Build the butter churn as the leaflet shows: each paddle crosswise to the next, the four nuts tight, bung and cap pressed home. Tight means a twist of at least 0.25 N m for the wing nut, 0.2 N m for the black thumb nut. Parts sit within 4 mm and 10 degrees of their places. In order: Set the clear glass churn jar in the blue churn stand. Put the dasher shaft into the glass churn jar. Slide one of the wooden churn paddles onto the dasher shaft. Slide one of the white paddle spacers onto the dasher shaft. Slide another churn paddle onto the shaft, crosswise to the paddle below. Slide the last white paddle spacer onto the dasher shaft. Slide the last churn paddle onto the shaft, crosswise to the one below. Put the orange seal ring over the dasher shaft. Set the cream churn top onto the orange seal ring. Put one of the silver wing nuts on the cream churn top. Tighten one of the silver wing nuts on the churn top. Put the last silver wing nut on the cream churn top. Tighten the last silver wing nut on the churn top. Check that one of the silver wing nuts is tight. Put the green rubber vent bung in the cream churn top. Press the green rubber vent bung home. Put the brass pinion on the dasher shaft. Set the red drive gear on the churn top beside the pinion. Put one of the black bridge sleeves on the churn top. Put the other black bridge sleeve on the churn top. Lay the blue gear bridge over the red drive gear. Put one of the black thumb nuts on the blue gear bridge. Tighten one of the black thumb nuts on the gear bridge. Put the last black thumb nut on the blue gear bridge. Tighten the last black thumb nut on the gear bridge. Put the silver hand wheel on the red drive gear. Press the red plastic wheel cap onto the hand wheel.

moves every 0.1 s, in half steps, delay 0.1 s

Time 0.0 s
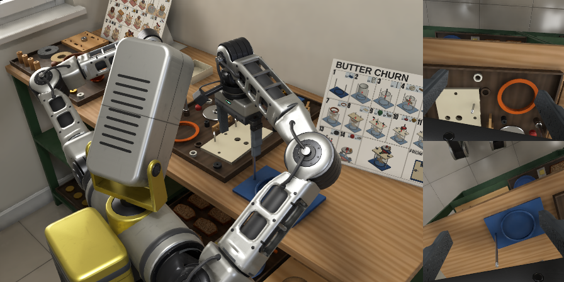C535 R505666485500600500443500582110e536634423 L449692565500600500443500582110e384652539

hold
R503502491500496500500
R508504477500488500500e510490474
R512508462500480500500e513480452
R515512446500472500500e519484441
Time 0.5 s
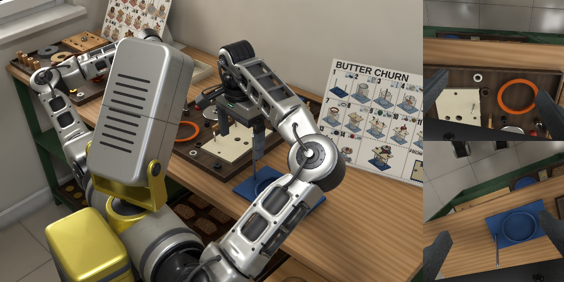C535 R507667480500600500436500577110e538632417 L449692565500600500443500582110e384652539

R516514438500468500500
R516514438500468500500
R516514438498468499500
R517516436498468499500e530520447
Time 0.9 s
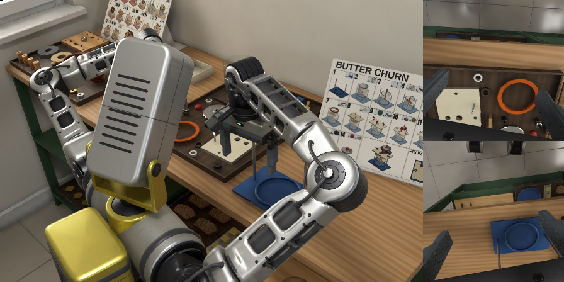C535 R510670466500600500419500559110e545634405 L449692565500600500443500582110e384652539

R516516438499466502500
R517512440499466502500e520518445
R516510440498468499500e511504436
R515510435498468499500
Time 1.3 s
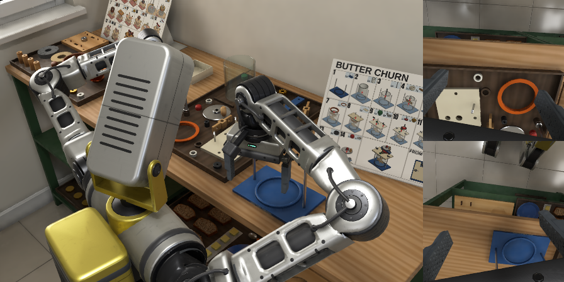C535 R514673452500600500407500536110e549638392 L449692565500600500443500582110e384652539

R516512433500468500500e512522436
R519516437500468500500
R518516438498468499500
R517516440498468499500
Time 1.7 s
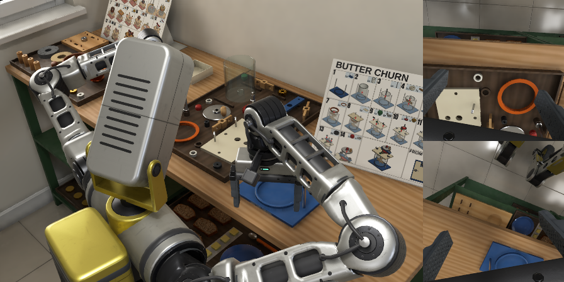C535 R518677438500600501401500511110e552644378 L449692565500600500443500582110e384652539

R518514438498468499500
R521514437498468499500e498534435
R518514445499472502500
R511510457500478500500
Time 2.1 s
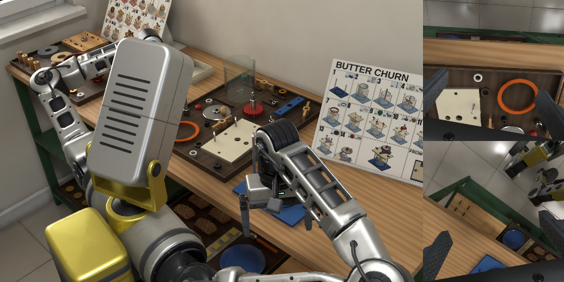C535 R522680424500600501401500488110e552652364 L449692565500600500443500582110e384652539

R505506474498486499500
R502502490
hold
hold
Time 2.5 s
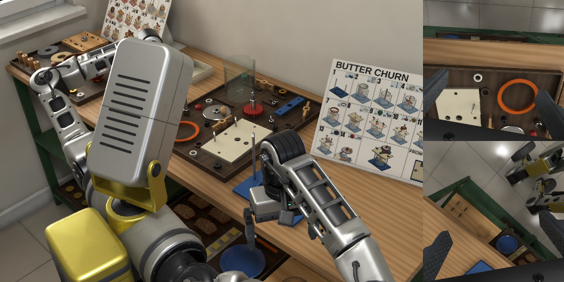C535 R522681421500600500402500481110e551654361 L449692565500600500443500582110e384652539

R500498500 L500498500
R500490500e499486497 L500490500e500490500
R500476500e499472497 L500476500e500476500
R500462500e500462500 L500462500e500462500
R500450500e499456502 L500452500e501454498
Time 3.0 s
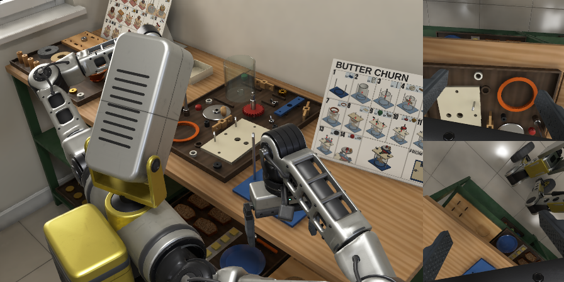C535 R522675421500600500402500481110e551649361 L449687565500600500443500582110e384647539

R500452500e499456502 L500452500e501454498
R500456500e501460503 L500456500e500458500
R500458500e502460501 L500458500e500458500
R500460500e500458500 L500460500e500460500
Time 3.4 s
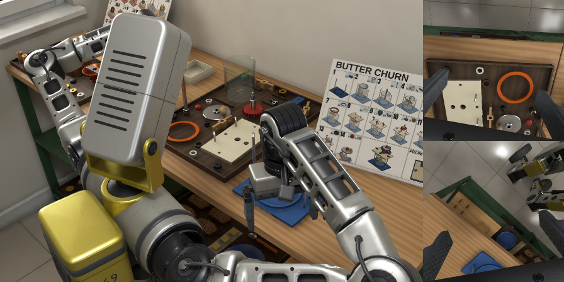C535 R522665421500600500402500481110e551639362 L449676566500600500443500582110e384637539

R500462500e500460500 L500462500e500460500
R500460500e500460500 L500462500e500460500
R500466500e501462498 L500466500e499464502
R500480500e499472496 L500478500e497476503
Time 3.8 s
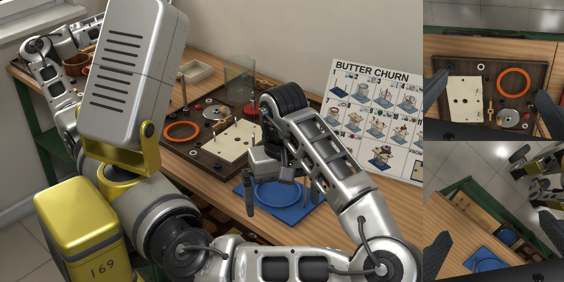C535 R522656421500600500402500481110e551630361 L449668565500600500443500582110e384628539

hold
hold
hold
L500498500
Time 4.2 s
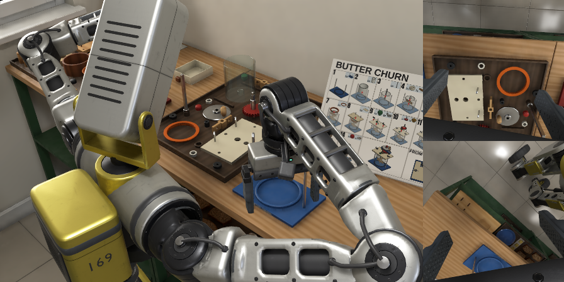C535 R522656421500600500402500481110e551629361 L449667565500600500443500582110e384627539

hold
B500500499
B500500494
B500500487
B500500480
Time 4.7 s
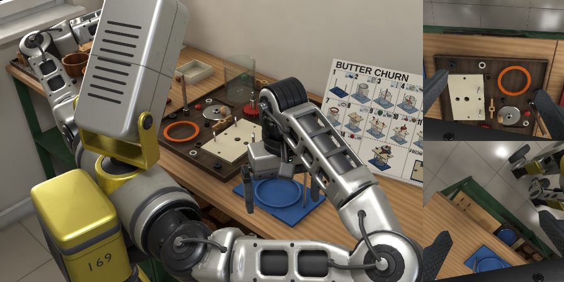C535 R522655419500600500401500483110e550629359 L452667565500600500445500583110e386627540

B500500473
L503500499 B500500466
B500500460
B500500454
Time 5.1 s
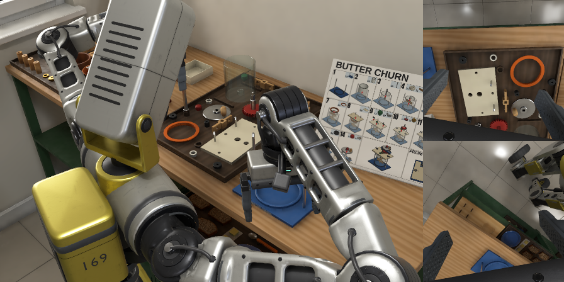C535 R521655411500600500400500493110e542629348 L466667564500600500453500588110e398627545

B500500448
B500500443
B500500438
B500500434
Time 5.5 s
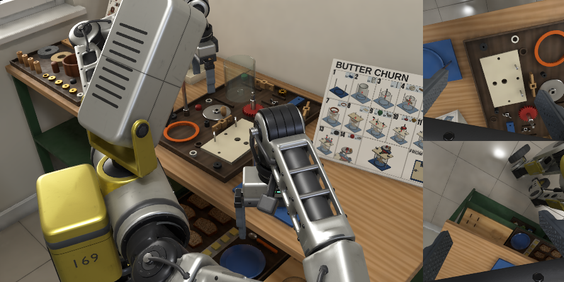C535 R517655398500600500401500511110e527629332 L490667557500600500470500595110e420627551

B500500430
L502500501 B500500426
B500500423
R499500497 B500500421
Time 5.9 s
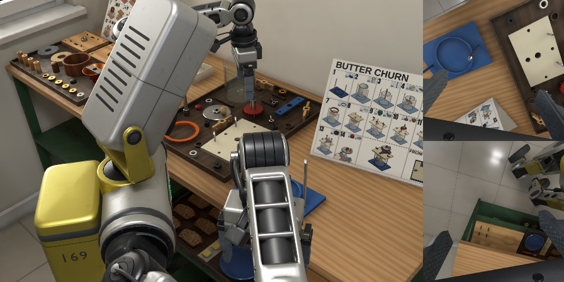C535 R509656382500600500406500533110e504629316 L519667543500600500492500600110e449626553

B500500420
B500500419
B500500418
B500500418
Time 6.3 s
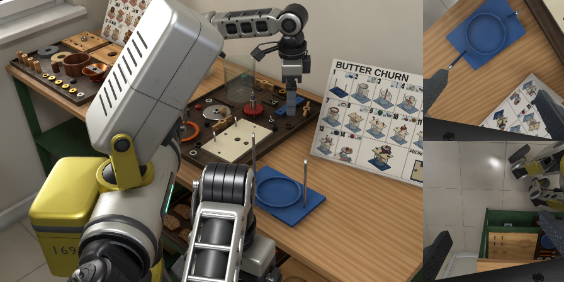C535 R496656366500600500417500556110e474629304 L546667521500600500517500598110e480626548

B500500419
B500500421
B500500423
B500500425
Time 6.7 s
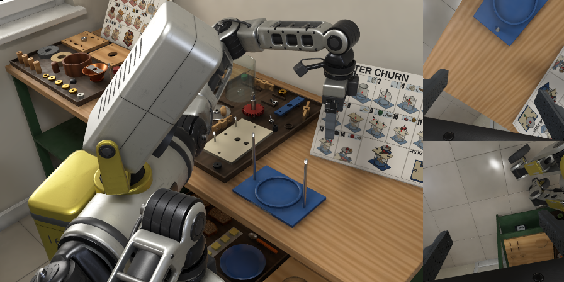C535 R479656355500600500433500575110e443629300 L566667492500600500541500591110e509626535

B500500428
B500500432
R502500501 B500500437
B500500442
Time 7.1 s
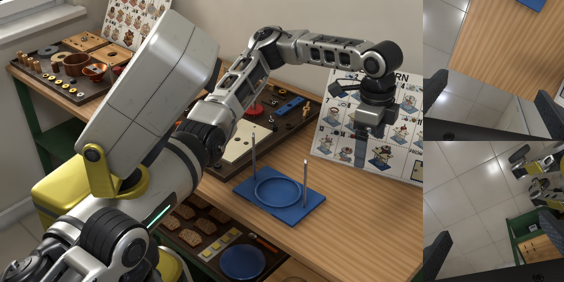C535 R463656349500600500451500587110e416629303 L577667465500600500559500580110e531626518

B500500447
B500500452
B500500458
L499500502 B500500464
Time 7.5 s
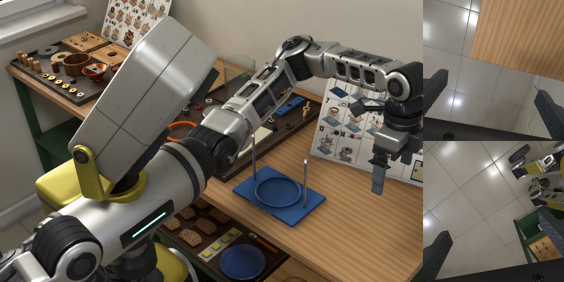C535 R452656347500600500464500593110e398629308 L581667444500600500571500571110e543626504

B500500470
B500500477
B500500485
R502500501 L499500502 B500500492
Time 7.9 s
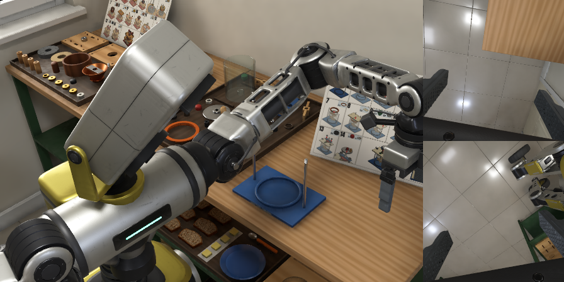C535 R446656347500600500471500596110e389629312 L582667434500600500576500565110e549627496

B498500498
B492500500
B483500500
B473500499
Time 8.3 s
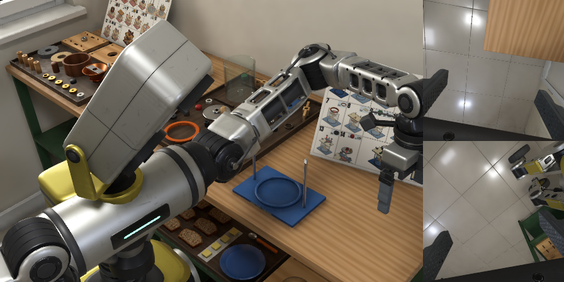C535 R444656349500600500472500596110e387629315 L580667436500600500576500565110e547627499

B464500500
B456500500
B450500499
L499498502 B444500499
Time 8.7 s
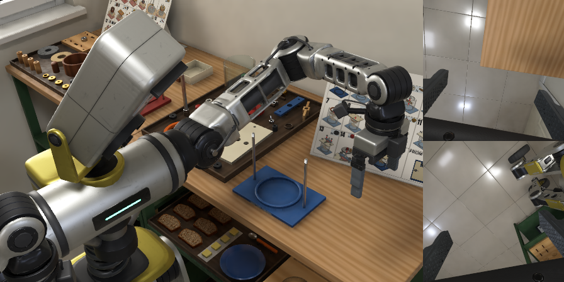C535 R431656364500600500472500596110e374629329 L568667450500600500576500565110e535627513

B439500499
B436500499
B434500500
B433500500
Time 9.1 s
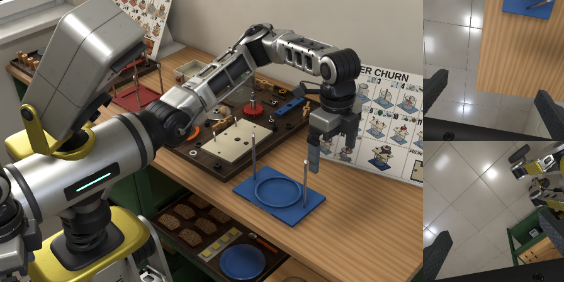C535 R413656385500600500472500596110e356629351 L549667472500600500576500565110e517627534

B433500499
B435500499
B439500499
B444500500
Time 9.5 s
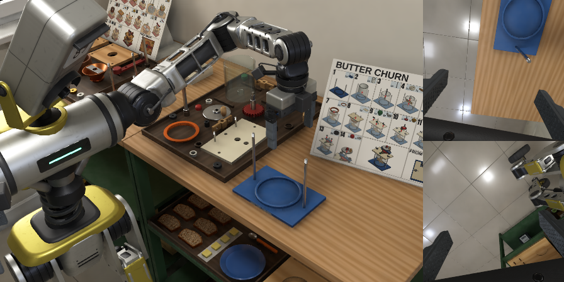C535 R393655408500600500472500596110e337629373 L530667494500600500577500564110e498627556

B449500500
B456500500
B464500499
B472500499
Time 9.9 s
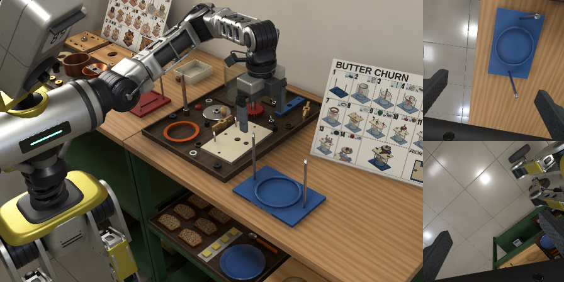C535 R380655423500600500472500596110e324629389 L517667509500600500577500564110e485627572

B481500500
B491500500
hold
hold
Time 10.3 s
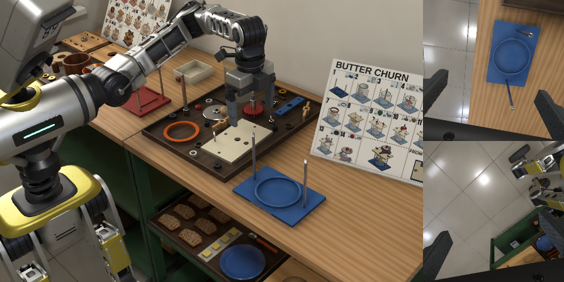C535 R377655427500600500473500596110e320629393 L514667513500600500577500564110e482627576

hold
hold
hold
hold
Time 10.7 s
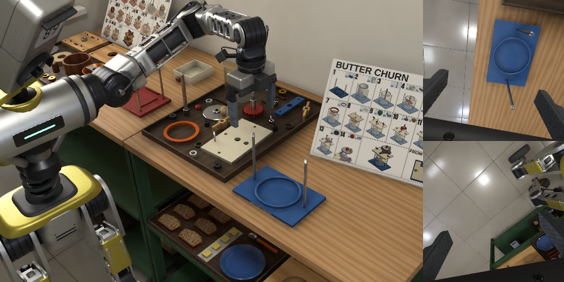C535 R377656427500600500473500596110e320629393 L514667513500600500577500564110e482627575

hold
B500500503
B500500511
B500500522
B500500533
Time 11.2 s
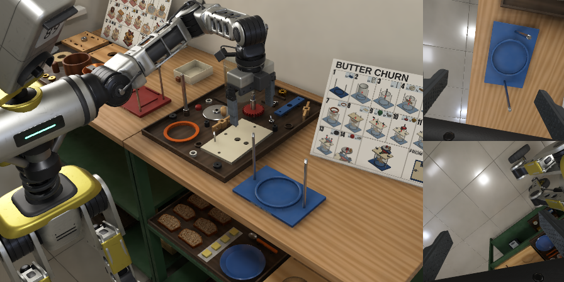C535 R380656427500600500469500595110e324629391 L514667518500600500574500567110e479627579

L499500502 B500500542
R502500501 L499500502 B500500551
B500500559
L501500503 B500500566
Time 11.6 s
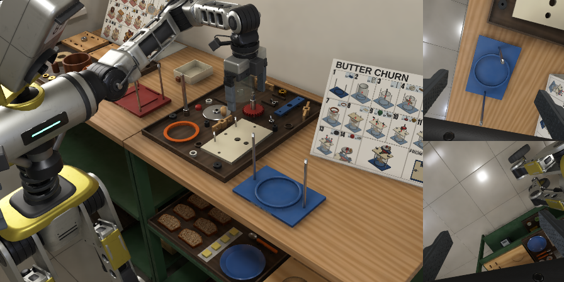C535 R392656429500600500455500589110e343629384 L510667539500600500563500577110e467627595

B500500571
L499500502 B500500574
B500500576
B500500576
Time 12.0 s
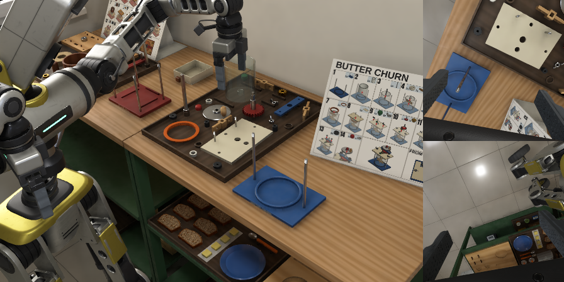C535 R410656435500600500436500577110e371629380 L500667569500600500544500590110e444628613

B500500575
B500500573
B500500569
B500500563
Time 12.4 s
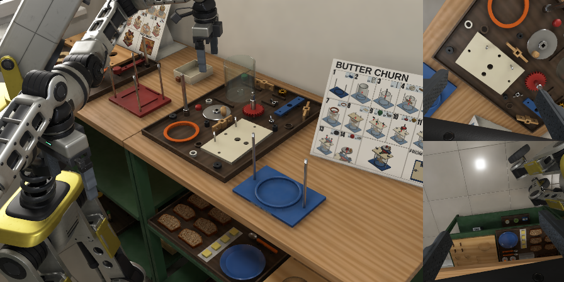C535 R425656444500600500420500560110e400629383 L482667596500600500523500597110e419628626

B500500556
L501500498 B500500548
B500500539
B500500529
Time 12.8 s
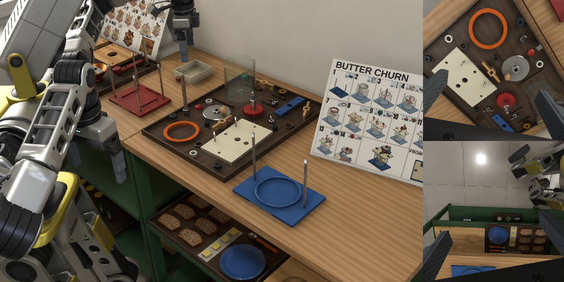C535 R434656453500600500412500547110e418629388 L467667611500600500508500600110e400628631

B500500519
L501500498
R499500497 L503500499 B509500501
B523500499
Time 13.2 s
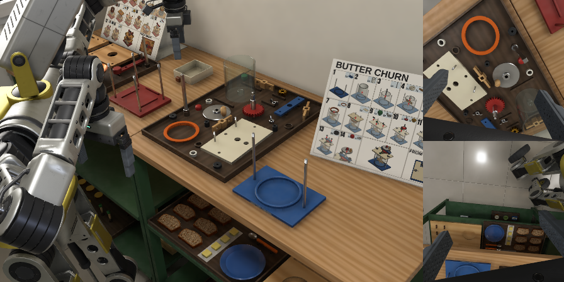C535 R436655454500600500410500544110e424629389 L464667614500600500504500600110e397627632

B537500500
R508502501 B542500500
B538500500
B526500500
